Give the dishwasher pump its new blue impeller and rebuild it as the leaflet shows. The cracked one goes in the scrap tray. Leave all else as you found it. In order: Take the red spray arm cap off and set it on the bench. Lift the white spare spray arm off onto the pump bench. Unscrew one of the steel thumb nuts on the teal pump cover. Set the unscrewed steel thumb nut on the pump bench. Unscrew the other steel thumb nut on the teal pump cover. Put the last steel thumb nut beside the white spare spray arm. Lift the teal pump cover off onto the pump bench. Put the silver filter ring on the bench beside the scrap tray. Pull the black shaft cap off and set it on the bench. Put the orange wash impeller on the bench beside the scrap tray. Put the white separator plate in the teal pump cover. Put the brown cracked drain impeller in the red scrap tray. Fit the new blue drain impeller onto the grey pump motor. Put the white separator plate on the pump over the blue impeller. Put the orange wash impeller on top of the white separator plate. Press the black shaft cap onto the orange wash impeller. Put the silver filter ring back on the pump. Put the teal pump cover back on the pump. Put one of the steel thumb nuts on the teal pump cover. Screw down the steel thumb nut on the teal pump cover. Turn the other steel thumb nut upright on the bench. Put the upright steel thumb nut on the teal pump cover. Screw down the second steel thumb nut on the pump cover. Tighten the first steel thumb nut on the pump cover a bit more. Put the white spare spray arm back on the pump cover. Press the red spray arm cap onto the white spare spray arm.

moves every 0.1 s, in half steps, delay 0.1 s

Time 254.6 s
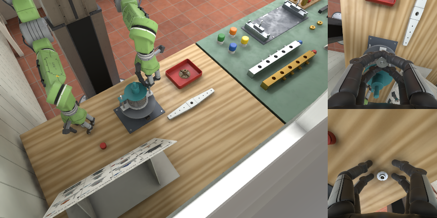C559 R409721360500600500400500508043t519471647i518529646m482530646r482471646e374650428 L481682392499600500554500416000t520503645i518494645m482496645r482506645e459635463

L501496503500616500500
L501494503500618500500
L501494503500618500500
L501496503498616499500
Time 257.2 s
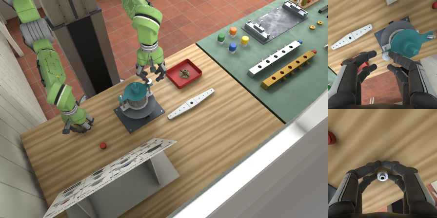C559 R409721360500600500400500508000t519491643i518507642m482520646r482480646e374651428 L490671392500600500403500475026t518521647i518479647m482479647r482520647e461622463

R499488502496500502500e499492504 L577506502500418500500e535506481
R501482503489500502500 L574520502500418500500
R501480506479500502500 L567532502500418500500
R500478507469498503500 L561546503498416499500
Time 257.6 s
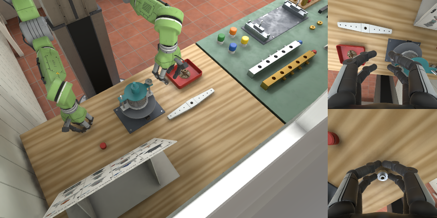C559 R409718359499600494400500508000t519491643i518507642m482520646r482480646e373650430 L503674392499600501429500429026t518521647i518479647m482479647r482520647e467623460

R499480509463498504500 L555554504499418497500
R500486510462500503500 L554560503499418497500
R500490510462500503500 L550562501498418499500
R500492507463500504500 L550564501498416499500
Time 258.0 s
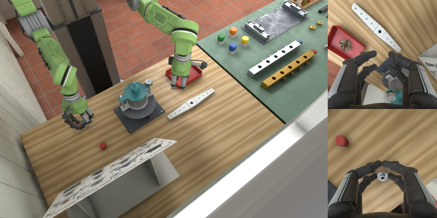C559 R409715360497595469400500508000t519491643i518507642m482520646r482480646e367652441 L515686393499600501482500402026t518521647i518479647m482479647r482520647e473630457

R500496507463500504500 L550566501498418499500
R500498510462500503500 L550566501498422499500
R499498512462500503500 L540566501499434497500
R499498512462500503500 L528562502498452496500
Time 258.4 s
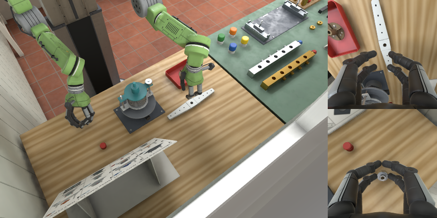C559 R409714361495581441400500508000t519491643i518507642m482520646r482480646e357654451 L526701392499600501545501411026t518521647i518479647m482479647r482520647e481635453

R499498509462500503500 L516554501497470498500
R499500509462500503500 L507544500498486499500
R499502509462500503500 L500530500498494499500
R500504510462500503500 L497514501
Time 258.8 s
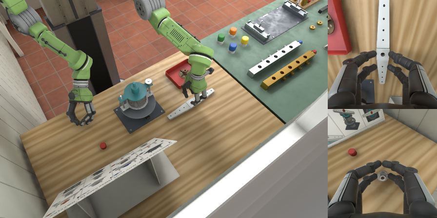C559 R409713362493561421400500508000t519491643i518507642m482520646r482480646e351656453 L529711392499600500557501418026t518521647i518479647m482479647r482520647e483637452

R500504510462500503500
R500504510461500504500 L499500502
R499506509463500504500
R499506509466500503500
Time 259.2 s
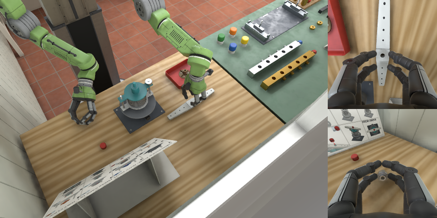C559 R409714364492537408400500508000t519491643i518507642m482520646r482480646e350659450 L529712392500600500558500418026t518521647i518479647m482479647r482520647e483637452

R500506507469500503500
R501508506474500502500
R499508504482500502500
R498506503490500500500
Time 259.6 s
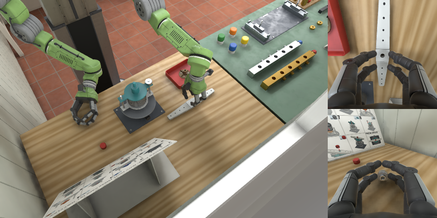C559 R410715364492520402400500508000t519491643i518507642m482520646r482480646e352661447 L529712392500600499557500418026t518521647i518479647m482479647r482520647e483637452

R498504503
R499504502
R499504502499500502500
R499504504
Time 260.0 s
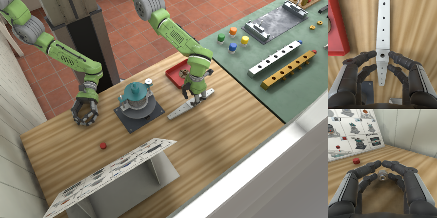C559 R410716365492517402400500508000t519491643i518507642m482520646r482480646e354662447 L529712392500600499557500418026t518521647i518479647m482479647r482520647e483637452

hold
hold
hold
hold
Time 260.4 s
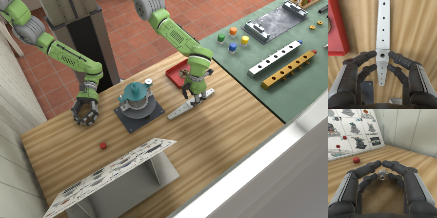C559 R410717365492517402400500508000t519491643i518507642m482520646r482481646e354662446 L529712392500600499557500418026t518521647i518479647m482479647r482520647e483637452

R499500502i500500501r500512496
Rt500495501i500506502m500493497r500507497
Rt500485503i500516504m500502500r500497500
Rt500480503i500522503m500509500r500490500
Rt500484502i500518503m500510501r500489501
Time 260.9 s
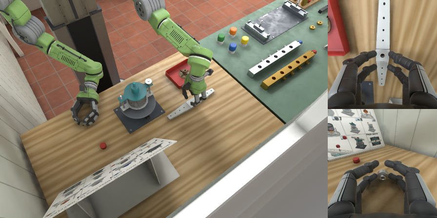C559 R410717365492517402400499508026t519478646i518520645m482523646r482478646e354662446 L529712392500600499557500418026t518521647i518479647m482479647r482520647e483637452

R499498502503500499500
R498494496516500499500m500504500
R497492493528500498500m500501500r500499500
R497492493535500495500
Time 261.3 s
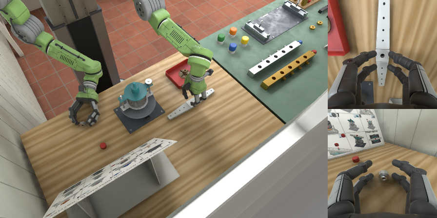C559 R410716364492528404400499508044t519470646i518530647m482531647r482469647e352661448 L529712392499600499557500418026t518521647i518479647m482479647r482520647e483637452

R499494494535500495500
R499494494537500496500
R499494494537500496500
R499496494537500496500
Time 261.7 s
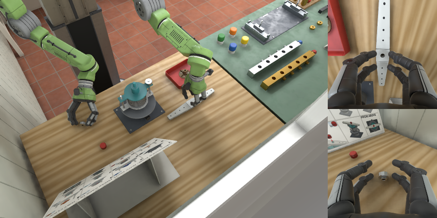C559 R409716363493552415400500508044t519470646i518530647m482531647r482470647e350657451 L529712392499600499557500418026t518521647i518479647m482479647r482520647e483637452

R499496494537500496500
R497496493537500496500
R497498493537500496500
R499500494537500496500
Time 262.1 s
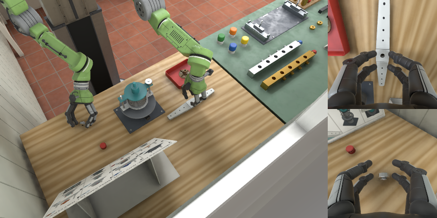C559 R409716362494573432400500508044t519470646i518530647m482531647r482470647e354655452 L529712392499600499557500418026t518521647i518479647m482479647r482520647e483637452

R499500494537500496500
R498500492536500498500
R498500492537500496500
R499504494537500496500
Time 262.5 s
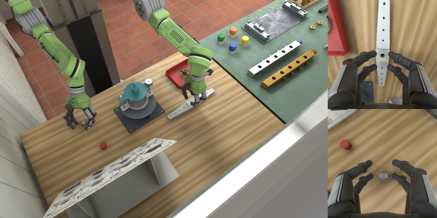C559 R409717361496588454400500508044t519470646i518530647m482531647r482470647e361654448 L529712392500600499557500418026t518521647i518479647m482479647r482520647e483637452

R498504496537500496500
R499502494538500497500
R497502493537500499500
R497504493536500498500
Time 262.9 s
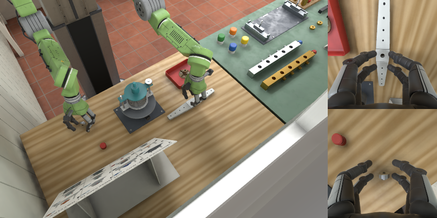C559 R409718360498598479400500508044t519470646i518530647m482531647r482470647e369652438 L529712392500600499557500418026t518521647i518479647m482479647r482520647e483637452

R499504494537500496500
R498506496537500496500
R498504496534500497500
R498502499521502498500
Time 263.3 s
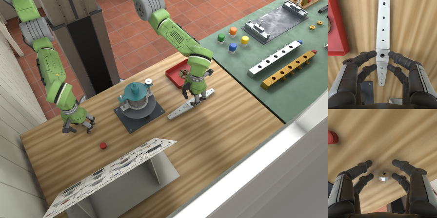C559 R409720360501600505400500508044t519470646i518530647m482531647r482470647e375649425 L529712392500600499557500418026t518521647i518479647m482479647r482520647e483637453

hold
R498498503502500501500
hold
hold
